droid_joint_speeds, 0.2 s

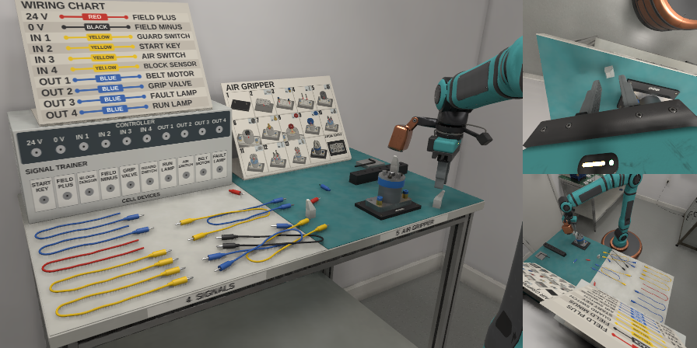R joints 17 -4 112 0 73 -65, 578 -155 72, 0 0 -100, -74 67 0, 32. Base. Camera -397 497 485, 92 -17 -35, -17 -98 2

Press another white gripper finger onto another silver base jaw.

[0.00, 0.00, -0.01, 0.00, 0.00, 0.00, 0.71, 0.000, 0.000, 0.00]
